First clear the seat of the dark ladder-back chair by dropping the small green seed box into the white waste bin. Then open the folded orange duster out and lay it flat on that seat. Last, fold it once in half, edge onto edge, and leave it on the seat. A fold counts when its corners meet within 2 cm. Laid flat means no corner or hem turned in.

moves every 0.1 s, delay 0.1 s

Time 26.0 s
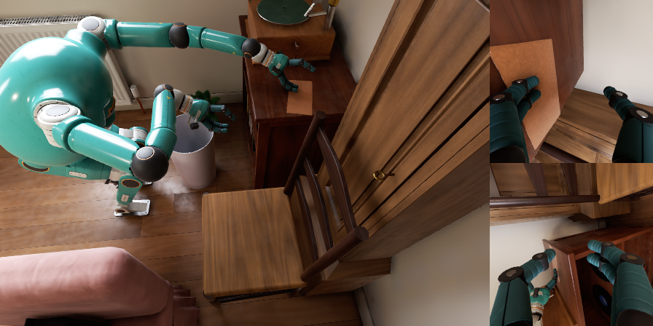C557 R482687414587550494450587504048t500467645i512533647m488532647e436647344 L554677465588543479542410490098t500559646i512444647m488445647e433657506

L476503491501496504500
L473503490501496504500m500493499e497497520
L472503489501496505500i500495499
L472503490500496505500
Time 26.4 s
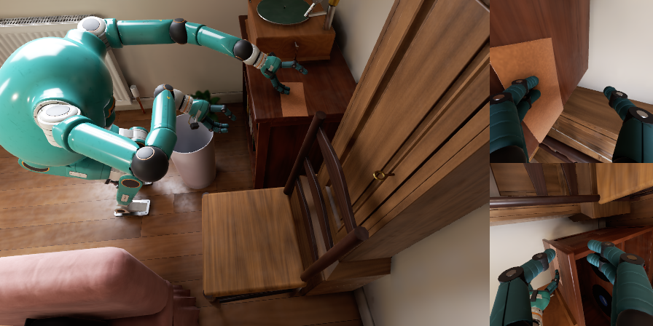C557 R482687414587550494450587504048t500467645i512533647m488532647e436648344 L544678461587547484547412491099t500559646i512443647m488443647e431656514

L472503489500495505500i500495499m500493498
L472503490501495505500
L472503490501496505500
L472503490500496505500
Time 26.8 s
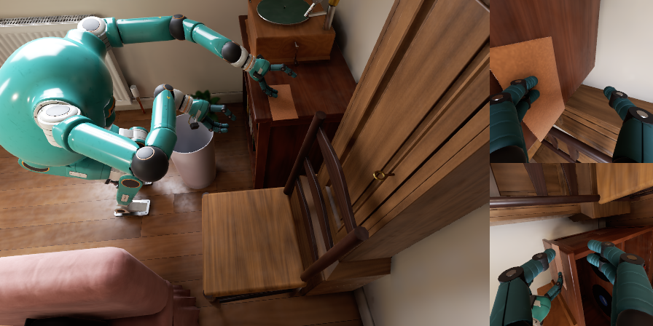C557 R482687414587550494450587504048t500467645i512533647m488532647e436647344 L532678457584553490553415493100t500559646i512441646m488442647e431655518

L473503490500495505500
L473503490500495505500
L473503490500495505500i500497500
L478503492500496504500
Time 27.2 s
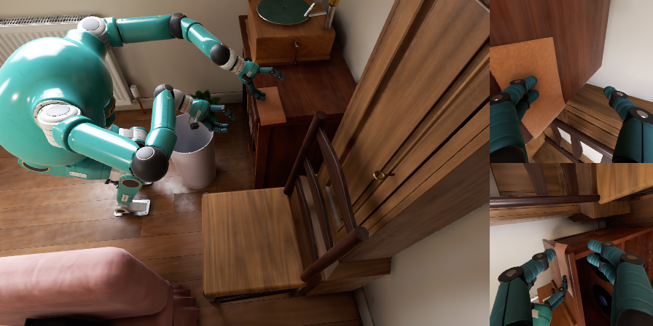C557 R482687414587550494450587504048t500467645i512533647m488532647e436647344 L520678453581559495559419497101t500559646i512441646m488441646e431655518

L484503494500498503500e500496500
L492503497500499502500
L497503500m500496500
Li500498500
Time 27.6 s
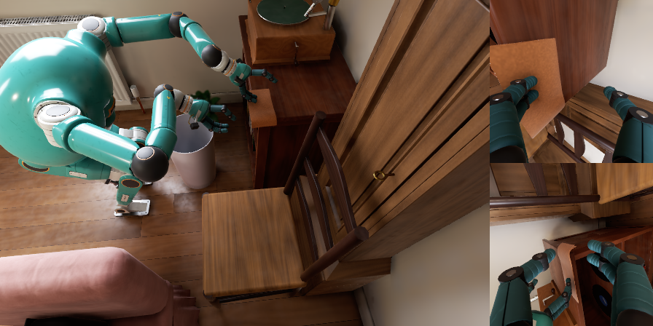C557 R482687414587550494450587504048t500467645i512533647m488532647e436648344 L515679451579561498561421498101t500559646i512441647m488441646e431653517

Li500498499
Lm500496499
Lm500496499
hold
L500502501
L500502504
L500502508500501500500
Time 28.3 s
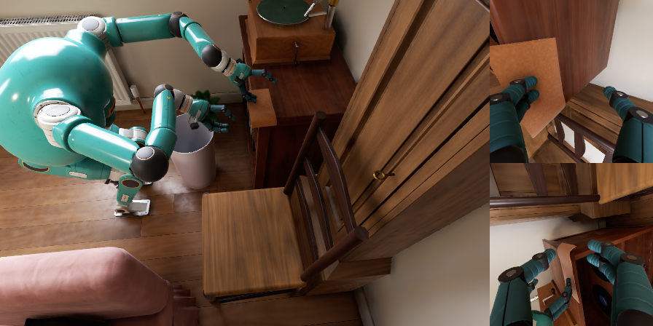C557 R482687414587550494450587504048t500467645i512533647m488532647e436648344 L515679452579561498561421499101t500559646i512441646m488442646e431653518

L501502513500503500500i500499500
L502502517500504500500
L502502516501505500500m500497500
L502502512501507500500
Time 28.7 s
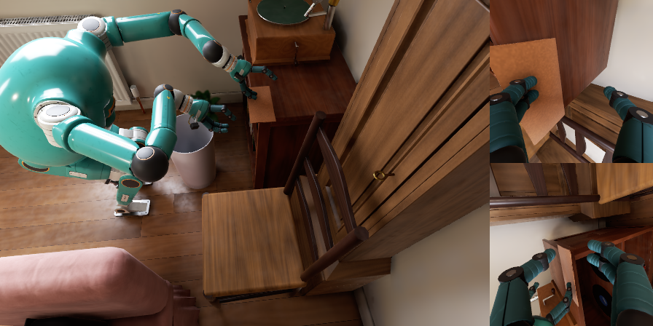C557 R482687414587550494450587504048t500467645i512533647m488532647e436648344 L515679457579561493561421495101t500559646i512441646m488441646e429654524

L503502509500508500500
L503502509500509500500
L503502508500510500500i500500501
L504502507501511500500m500498499
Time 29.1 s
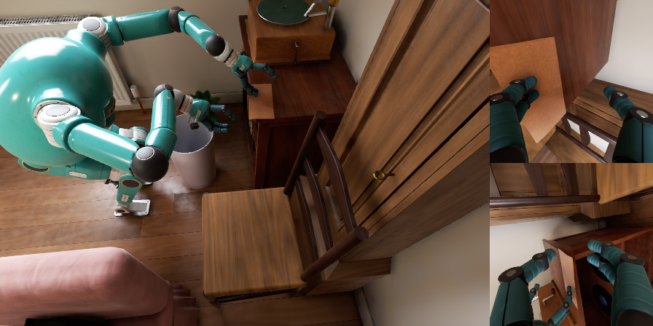C557 R482687414587550494450587504048t500467645i512533647m488532647e436648344 L516679460577562483560421487101t500559646i512441646m488441647e427654530

L504503506501513500500i500501500
L503503506500514500500
L503503505500515500500
L503502503500516500500m500497500
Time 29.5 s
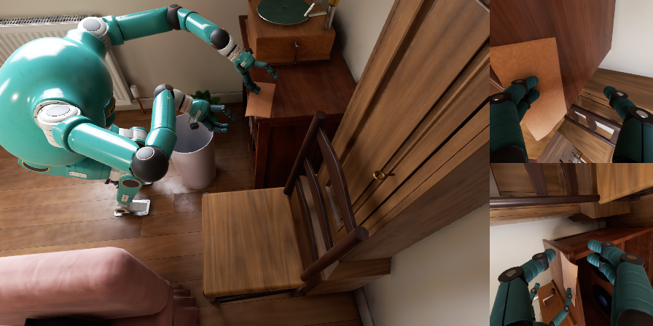C557 R482687414587550494450587504048t500467645i512533647m488532647e436648344 L518679462572562468557421475099t500559646i512443647m488443646e424654534

L503502502500517500500
L504502502500518499500m500496500
L503502501500516499500i500498500
L502502500500513500500
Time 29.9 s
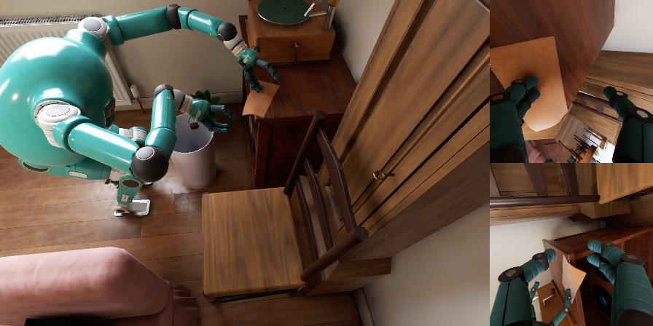C557 R482687414587550494450587504048t500467645i512533647m488532647e436648344 L519679461562561451548421463100t500559646i512443647m488443647e424656536

L501502500500508500500
hold
hold
Lm500496499
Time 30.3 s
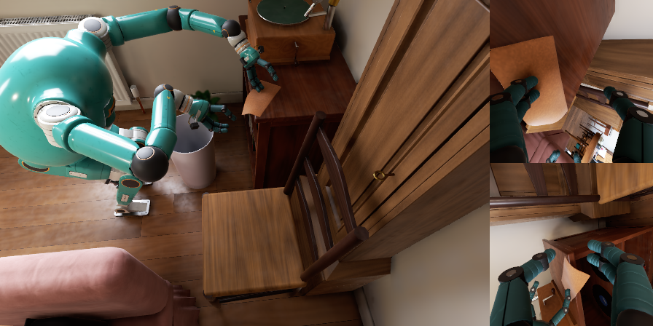C557 R482687414587550494450587504048t500467645i512533647m488532647e436648344 L519679461559561447546421459100t500559646i512442647m488442647e424656535

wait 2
L495499504
L488494508501500500500t500498500i500501500m500499500
R504497507 L478492514500498500500t500497500i500502500m500502500
R509492515 L467492518499495499500t500499500i500501500m500502500
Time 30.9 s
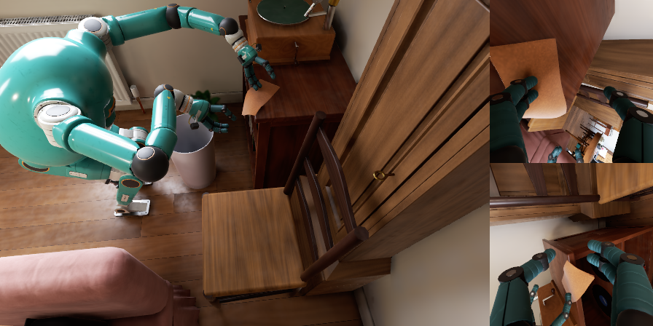C557 R483686415587550494450587504048t500467645i512533647m488532647e437647345 L514677464559561448546421460099t500558646i512442647m488441646e421655541

R516488527 L459500520499491498500t500496500i500505500m500506500
R523486536t500498500i500501500m500502500 L455508518499489498500t500495500i500507500m500508500
R528487540501504502500t500497500i500502500m500503500 L454515517499488498500t500490500i500512500m500513500e470499531
R530489539501509504500t500498500i500501500m500502500 L454515517498487498500t500491500i500512500m500507500e470500528
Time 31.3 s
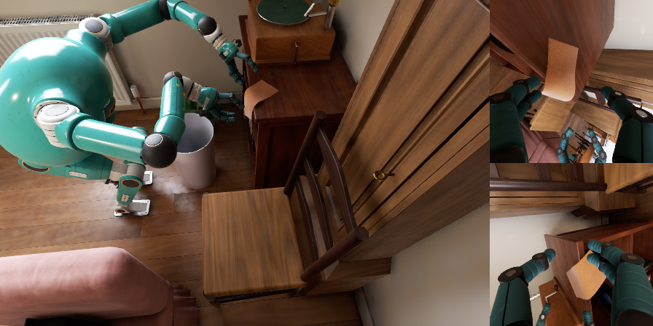C557 R492681429586551492450586505050t500466645i512533647m488533647e442646360 L496679473569559458549419468087t500553646i512449647m488449646e408654556

R532493538501513506500t500494500i500506500m500506500 L454515517498487498500t500493500i500512500m500512500e471503525
R534497536502516506500t500498500i500502500m500502500 L454515517498487498500t500495500i500506500m500507500e474505519
R532498533502516506500t500493500i500508500m500508500 L457514515498487498500t500495500i500505500m500512500e477505516
R528499529502515505500 L461513514499488498500t500494500i500505500m500505500e481504513
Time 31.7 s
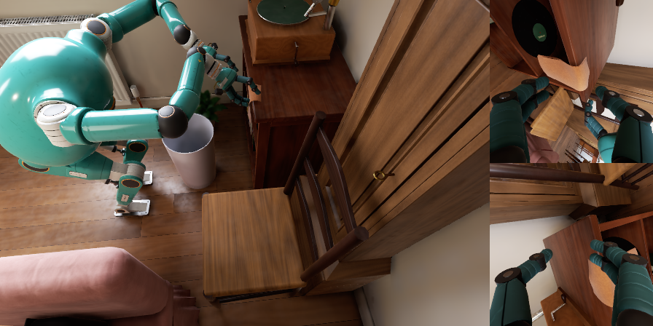C557 R506679444577558474445582519058t500462645i512537647m488537647e445645386 L477686481578555471551416480068t500545646i512459647m488460646e396656565

R523502522501512504500t500494500i500506500m500506500 L469511512499491498500t500493500i500505500m500505500e485503509
R516504515501508503500 L477508509499493499500t500490500i500505500m500505500
R510506508501504501500 L486505506500495500500t500495500i500505500
R506508503 L494502502500498500500t500495500i500505500
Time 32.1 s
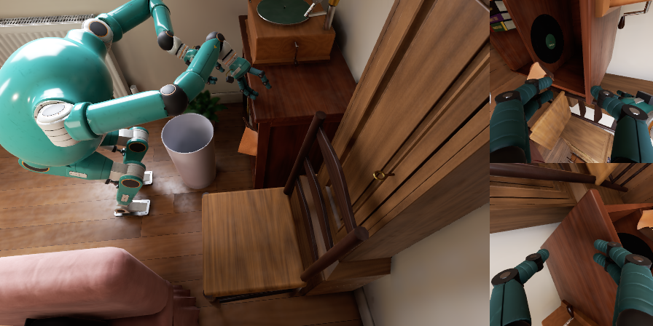C557 R514680451571562465445579527069t500456645i512542647m488542647e442646403 L466690486582553479551415487054t500536646i512465647m488466646e392657568

R504510501 L499501500t500496499m500503500
R503510501 Lt500491498i500506499m500506499
R501508500 Lt500498500i500502500m500501500
Lt500501500i500499500
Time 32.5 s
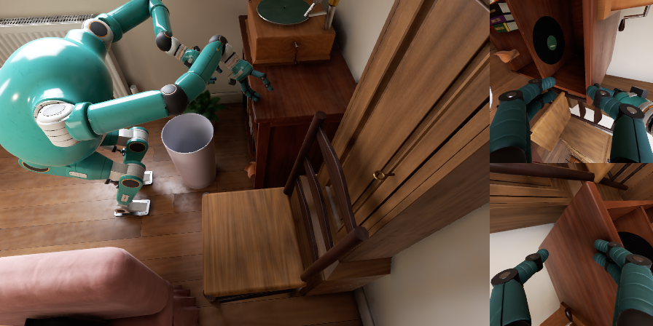C557 R515684451571561465445579527069t500456645i512542647m488542647e442648404 L466690486582553479551415487042t500529644i512470646m488470646e391657568

R500501500 L500500500t500504501
Ri500501500 Li500498500
Rm500501500
Ri500502500
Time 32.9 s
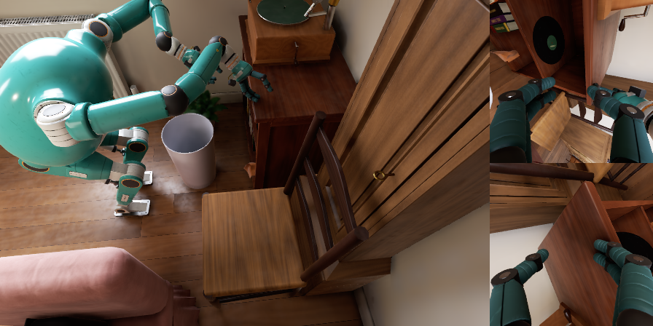C557 R515684451571562466445579527069t500456645i512542647m488542647e442649404 L466690486582553479551415487048t500533645i512468646m488469646e391657568

hold
hold
Ri500503500
Rm500502500
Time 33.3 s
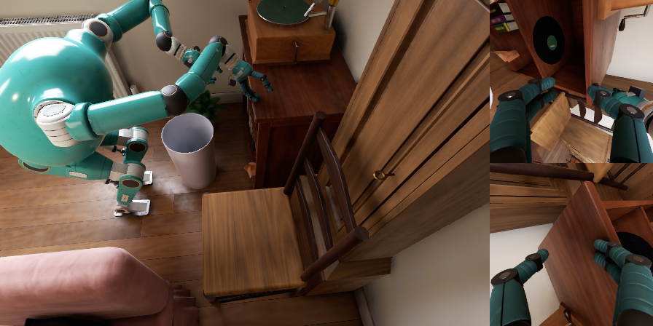C557 R515684451571562466445579527069t500456645i512542647m488542647e442649404 L466690486582553479551415487048t500533645i512468646m488469646e391657568

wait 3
Ri500504500
hold
R500497500m500503500 L501494502500500501500
R500491500 L503484505501500503500
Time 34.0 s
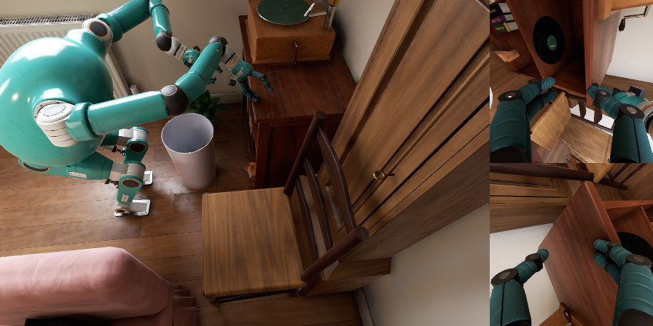C557 R515684451571562466445579527070t500456645i512543647m488543647e442648404 L466689486582553479552415487048t500533645i512468646m488469646e391656569

R493487497m500501500 L506470509502500506500
R482490491i500499500m500499500 L509458513503500509500
R471494486i500498500 L510450516503499510500e500468497
R461496482e505493469 L511447517502499510500
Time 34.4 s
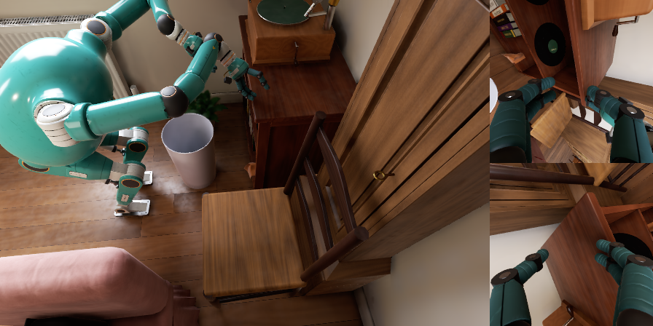C557 R508680448571562466445579527071t500456645i512545647m488544647e444646397 L469673491575563482561422484048t500533645i512468646m488469646e391645568

R456502481m500499500e504489472 L511447517502500511500
R456515482i500499500e502487477 L510450515502500511500
R463530486e500488487 L508457512502500509500
R473542491e499491497 L505467509502500507500
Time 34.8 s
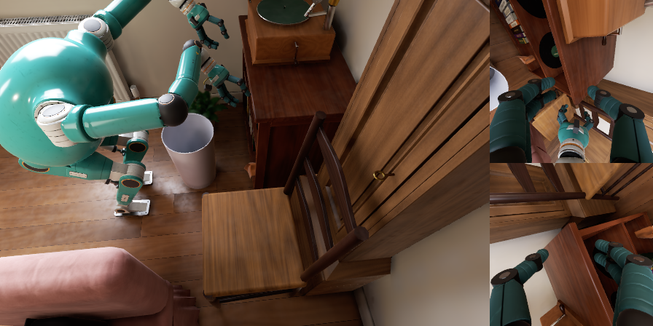C557 R490686441571561466445579527070t500456645i512544647m488543647e445641387 L473652498565574483572433482048t500533645i512468646m488469646e395637565

R481550495e499497506 L503481506
R485552497e500508510 L502494503
R487551498 L501499501
R488551499500499501500 L500500500500500500500
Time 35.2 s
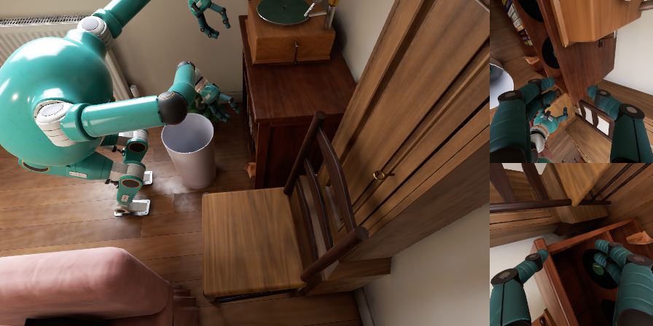C557 R483707439571562466445579527070t500456645i512543647m488543647e445645389 L473646499563576484574435481048t500533645i512468646m488469646e396635563

R491547499500495501500t500501500i500499500m500499500
R494538499500488502500
R495532499500483503500t500503500i500498500m500498500
R496530499500482503500t500506500i500495500m500495500
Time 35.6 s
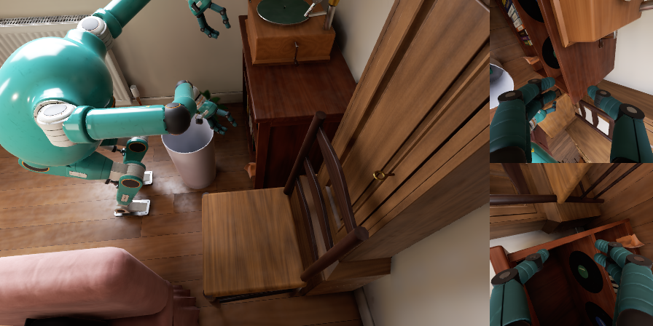C557 R479725439574563476439577518068t500457645i512543647m488543647e445654387 L473646499563576484574435481048t500533645i512468646m488469646e396635563

R497531500500482503500t500502500i500499500m500499500
R498531500500482503500t500499500i500499500m500499500
R498531500500481503500t500498500e500507486
R498531500500481503500
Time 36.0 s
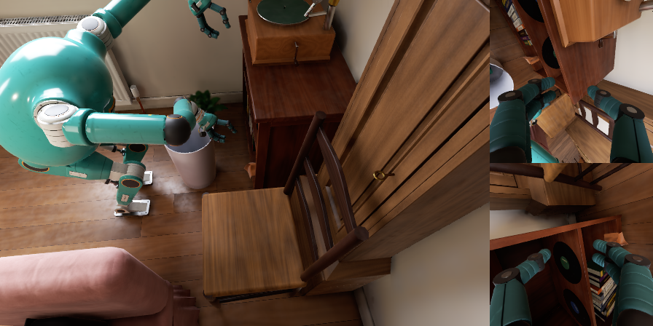C557 R478738439574567496433574501065t500459645i512541647m488541647e445658380 L473647499563576484574435481048t500533645i512468646m488469646e396635563

R499530501500482503500t500501500i500499500m500499500
R499530500500482503500 L500500500
R499531500500482504500t500503500i500498500m500498500
R499531501500482504500t500506500i500495500m500495500
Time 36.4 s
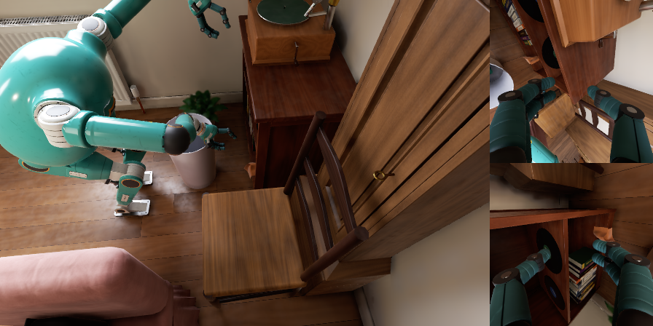C557 R477752440569571515432571482063t500460645i512540647m488540647e444662374 L473647499563576484574435481048t500533645i512468646m488469646e396635563

R499530501500482503500t500502500i500499500m500499500
R500528501500483502500t500499500i500499500
R500524500500486502500t500498500i500501500m500501500
R499518500500490502500
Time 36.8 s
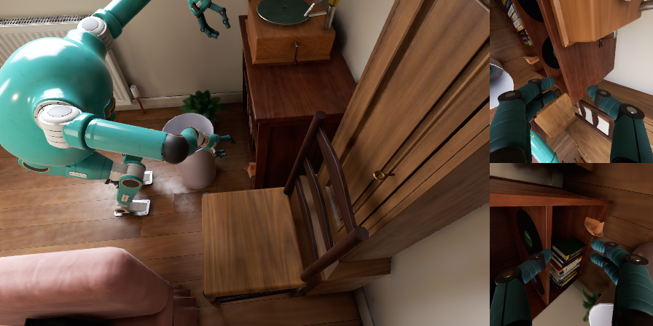C557 R477764441560573531435568465060t500461645i512538647m488538647e443668371 L473647499563576484574435481048t500533645i512468646m488469646e396635563

R500511500500493502500
R500505500500497501500
hold
hold
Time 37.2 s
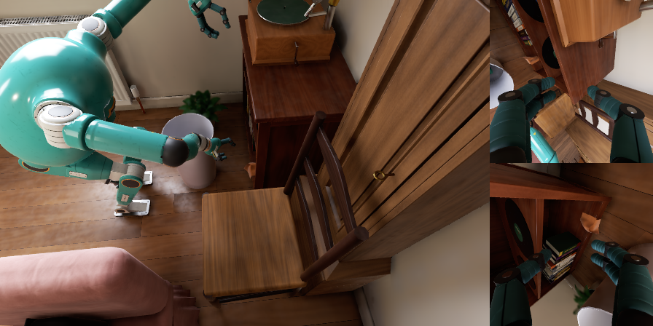C557 R476767441557574534436567462060t500461645i512538647m488538647e443669370 L473647499563576484574435481048t500533645i512468646m488469646e396635563

hold
R500502500 L501502500
R499508500e500512495 L501509500500500501500e507515499
R499516500e501525491 L501517500e512529498
R500524499500500501500e502534489 L502524500e513537499
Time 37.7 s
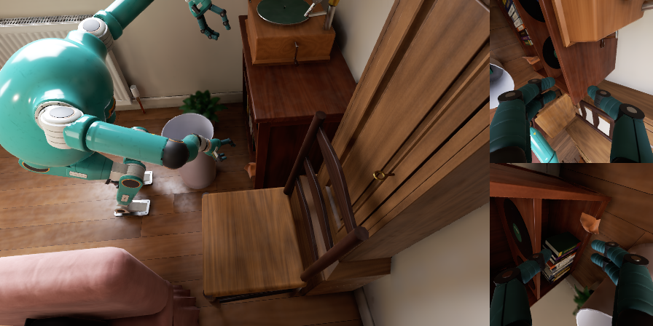C557 R476771441557575534436567462060t500461645i512538647m488538647e443674368 L474651499562577484575436481048t500533645i512468646m488469646e399641563

R501527500e501538489 L502527501500499500500e512537500
R500528499e501538490 L501528500e510536500
R500524500e502533492 L501524500e510532500
R500521500e503530492 L500520500e510529500
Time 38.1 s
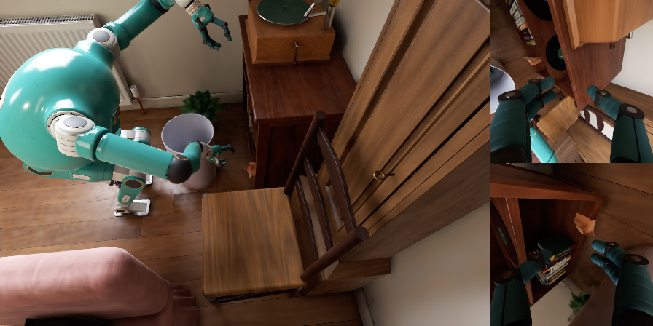C557 R476782441556575535436566462060t500461645i512538647m488538647e444690364 L474662499562577484575436482048t500533645i512468646m488469646e403657563

R501520500e503530492 L500520500e509528500
R500519500e503530492 L500520500e510528499
R501519499e503529492 L500518500e510527499
R501518500e503530492 L499518499e510527499
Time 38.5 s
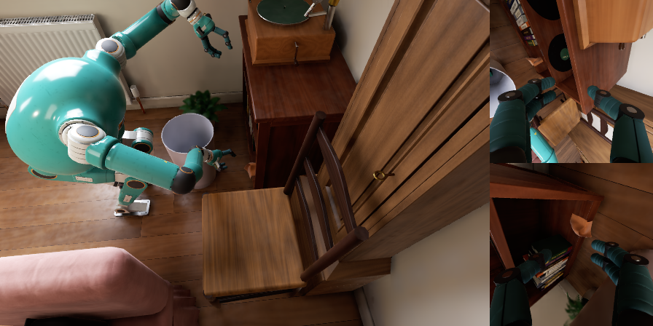C557 R476791441557575535436566462060t500461645i512538647m488538647e445702361 L474671499562577484575436482048t500533645i512468646m488469646e407669563

R500518500e502532491 L499518499e510528499
R501515499500500499500e501530490 L499514500e511526498
R501508500e499524491 L498508500e509519497
Re497513494 L498502500500500499500e505509498
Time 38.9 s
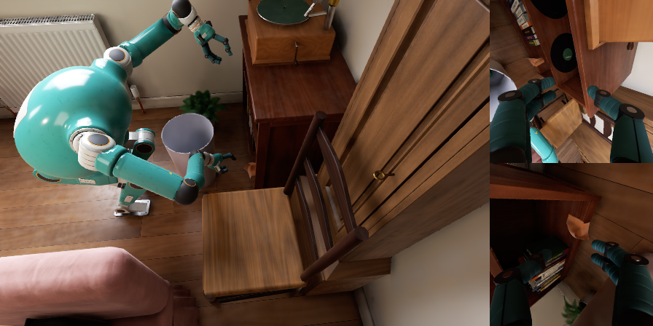C557 R476797441557574535436567462060t500461645i512538647m488538647e446715357 L474677499562577484575436481048t500533645i512468646m488469646e412679562

hold
R500500500
hold
hold
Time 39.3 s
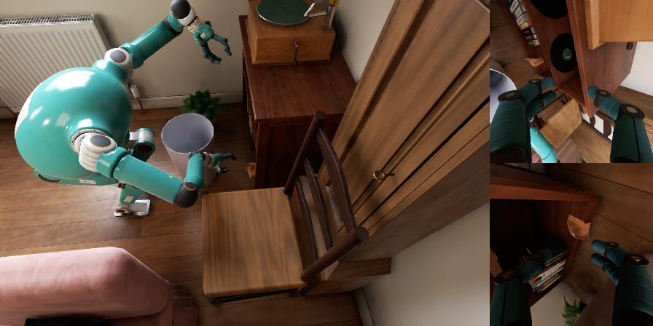C557 R476797441557574535436567462060t500461645i512538647m488538647e445716356 L473677499563576484574435481048t500533645i512468646m488469646e412679562

R500503500e499505499 L500502500
R500509500e497517496 L501509500e505510499
R500517499e496530493 L502517500500500501500e508520498
R500523499e495537492 L502523500e508525499
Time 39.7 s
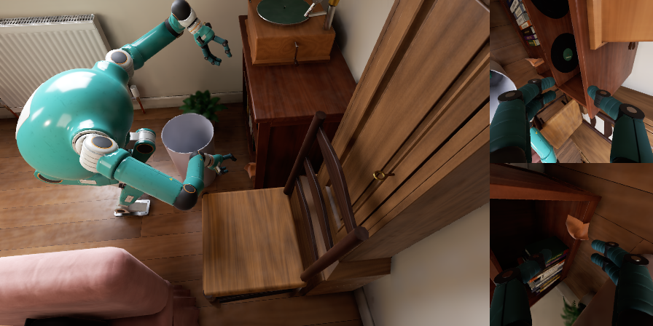C557 R476801441557574535436567462060t500461645i512538647m488538647e444722355 L474681499562577484574436481048t500533645i512468646m488469646e414684561

R501525500e494538494 L500524500e505525501
R501523500e494534495 L499523500e503523502
R500520500e494531496 L499520500500500499500e502521502
R500517500e494527496 L499516500e503518501
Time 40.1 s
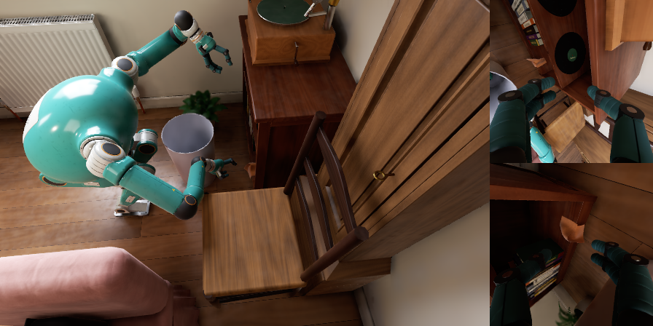C557 R477810441557574535436567462060t500461645i512538647m488538647e441737352 L474690499562577484574436481048t500533645i512468646m488469646e415694562

R499511500e493520497 L499510500e502512500
Re495511498 L499504500
hold
R502501499
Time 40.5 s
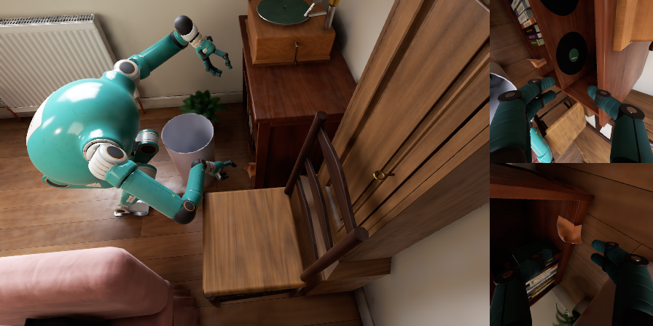C557 R476813441557574535436567462060t500461645i512538647m488538647e440743351 L473693499563576484574435481048t500533645i512468646m488469646e416697562

hold
hold
Re506492503
Re513483508
R502499501e517477510 L501501500
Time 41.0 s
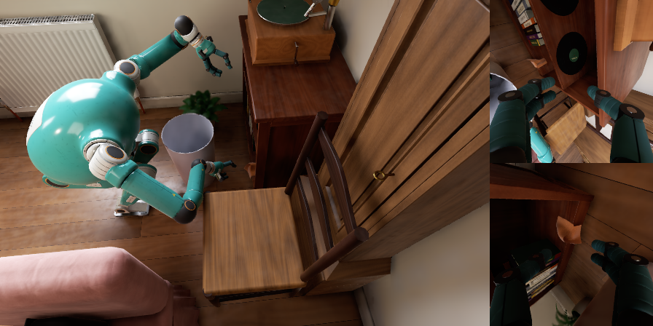C557 R476813441557574535436567462060t500461645i512538647m488538647e442739352 L473693499563576484574436481048t500533645i512468646m488469646e416697562

Re518475513
Re517476515
Re516475516
R499500501e515475518
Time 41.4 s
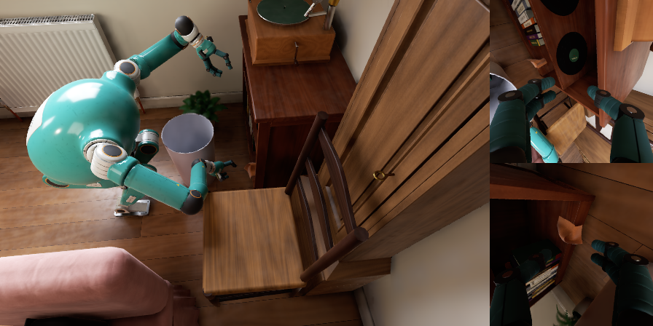C557 R476813441557574535437567462060t500461645i512538647m488538647e449729358 L473693499563576484574436481048t500533645i512468646m488469646e416697562

Re513477519
Re512477519
Re510480520
hold
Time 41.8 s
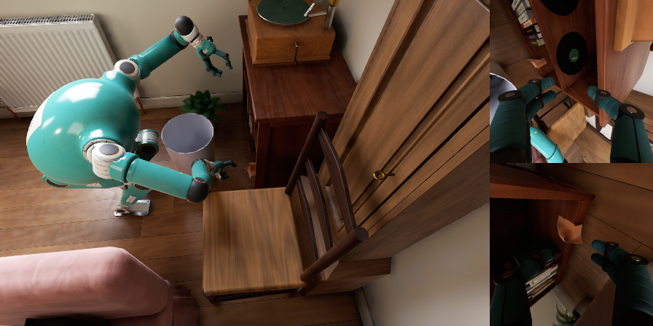C557 R476813441557574535436567462060t500461645i512538647m488538647e454720366 L473693499563576484574436481048t500533645i512468646m488469646e416697562

hold
hold
hold
Re502495505
R499500501e505488514
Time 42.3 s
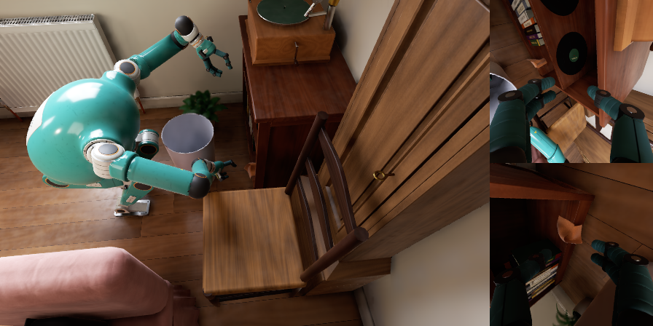C557 R476813441557574534436567462060t500461645i512538647m488538647e455718368 L473693499563576484574436481048t500533645i512468646m488469646e416697562

Re507482523
R499500501e507478527
Re505481528
R500500501500500500500e504480528
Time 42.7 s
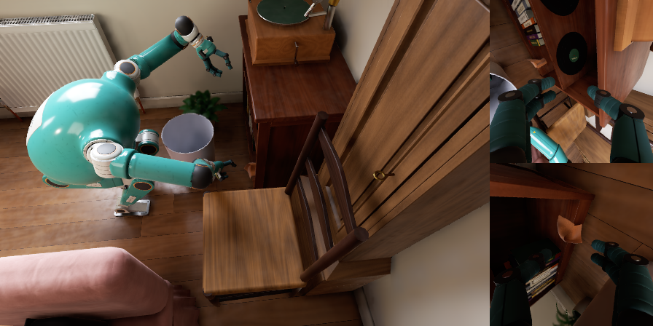C557 R476813441557574535436567462060t500461645i512538647m488538647e457710378 L473693499563576484574436481048t500533645i512468646m488469646e416697562

Re502482529
hold
Re500496508
hold
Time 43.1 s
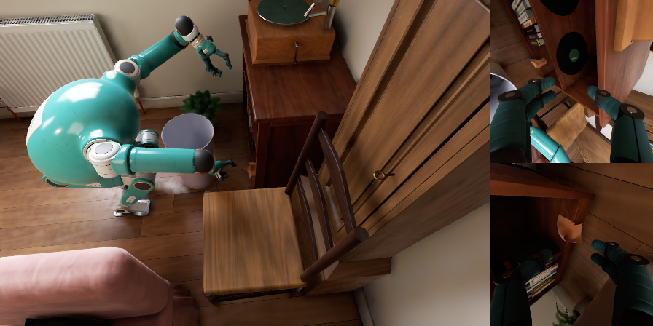C557 R476813441557574535436567462060t500461645i512538647m488538647e458705386 L473693499563576484574435481048t500533645i512468646m488469646e416697562

L500500500
hold
R501502501t500501500i500499500m500499500
R505508503t500504500i500497500m500497500e499511497
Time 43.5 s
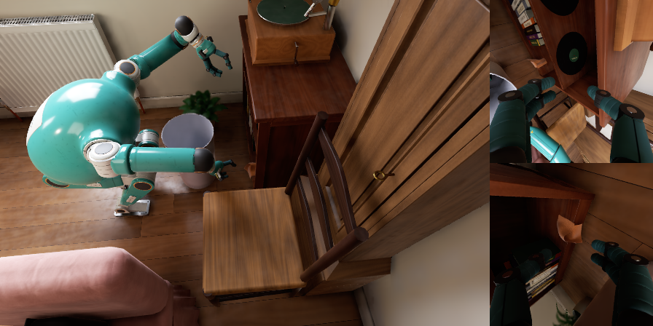C557 R477813441557574534436567462060t500461645i512538647m488538647e458705386 L473693499563576484574436481048t500533645i512468646m488469646e416697562

R510517506500501499500t500503500e498522493
R516527509501503498500t500505500i500496500m500496500e495537491
R521534513501503498500t500503500m500497500e490550491
R525539514501503498500t500504500i500497500m500497500e486552496
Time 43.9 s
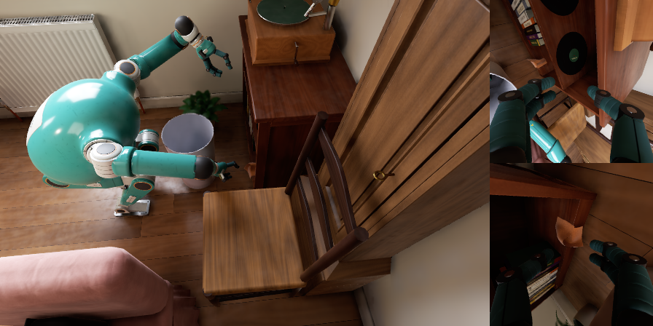C557 R483824445560573533436568464052t500466645i512535647m488535647e456720383 L473693499563576484574436481048t500533645i512468646m488469646e416697562

R526541513502503498500t500509499i500493499m500493499e484547508
R524540513502503498500t500502500i500498500m500498500e482542518
R521536513501503498500t500506499i500494499m500494499
R516528510501503498500t500498500i500499500m500499500
